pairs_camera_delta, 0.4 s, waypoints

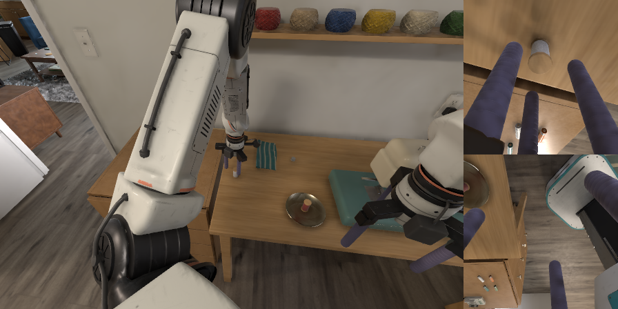R 286 162 386, 0 73 69, 61 54 -58, 116. L 13 54 855, -1 73 68, 43 62 -66, 57. Camera 691, 0 -73 -69

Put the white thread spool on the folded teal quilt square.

R: position x=+0 y=+0 z=+0 rotation rx=+0.1 ry=+0.0 rz=+0.0 | L: position x=+6 y=+28 z=+28 rotation rx=+0.4 ry=+0.2 rz=+0.3 grip=-1
